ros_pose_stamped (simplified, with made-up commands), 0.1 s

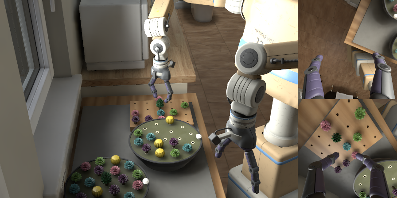R 276 -413 130, 0 1 -100, -33 95 1, 43, tips 0 -30 146, 0 30 147. L 418 232 300, 0 0 -100, 0 -100 0, 126, tips 0 75 146, 0 -74 147. Base. Camera 956 805 982, -39 -76 -53, -88 47 -2
right_pose: {position: {x: 0.2762, y: -0.4127, z: 0.1297}, orientation: {x: -0.165, y: 0.986, z: 0.005, w: 0.000}}
right_gripper: {position: 0.0429}
right_thumb: {thumb_x: 0.0000, thumb_y: -0.0298, thumb_z: 0.1464}
right_index: {index_x: 0.0000, index_y: 0.0297, index_z: 0.1467}
left_pose: {position: {x: 0.4185, y: 0.2321, z: 0.2998}, orientation: {x: -1.000, y: 0.000, z: 0.001, w: 0.000}}
left_gripper: {position: 0.1261}
left_thumb: {thumb_x: 0.0000, thumb_y: 0.0746, thumb_z: 0.1460}
left_index: {index_x: 0.0000, index_y: -0.0741, index_z: 0.1465}
base: {forward: 0.0000, left: 0.0000, turn_left: 0.000}

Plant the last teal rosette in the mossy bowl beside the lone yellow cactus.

right_pose: {position: {x: 0.2754, y: -0.4160, z: 0.0973}, orientation: {x: -0.175, y: 0.985, z: -0.001, w: 0.003}}
right_gripper: {position: 0.0431}
right_index: {index_x: 0.0000, index_y: 0.0298, index_z: 0.1467}
left_pose: {position: {x: 0.4189, y: 0.2320, z: 0.2996}, orientation: {x: -1.000, y: 0.000, z: 0.001, w: 0.000}}
base: {forward: 0.0001, left: 0.0001, turn_left: 0.000}
